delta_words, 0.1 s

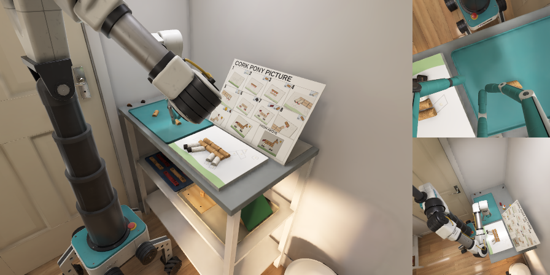R -123 451 849, 0 100 0, 18 0 98, 25, tips 0 -38 200, 8 10 203, -4 5 200. Base. Camera 532, 0 55 84, 100 0 0

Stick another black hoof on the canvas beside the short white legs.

R right 2 up 5 away 48 ccw 33 tipleft 1 close 1t500500500i500500500m500500500 B500500500
